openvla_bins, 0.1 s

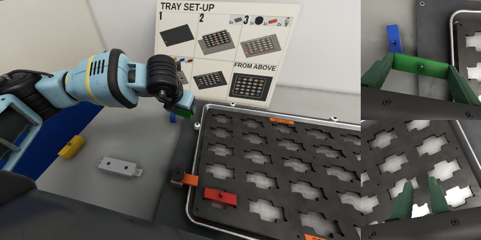R 547 104 300, 22 27 94, 90 31 -30, 24. L 5 -45 499, 22 25 94, 90 33 -30, 83. Base. Camera 431, 0 -68 -73

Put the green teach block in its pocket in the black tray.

128 128 128 128 128 128 57 146 128 129 127 124 123 176 128 128 128
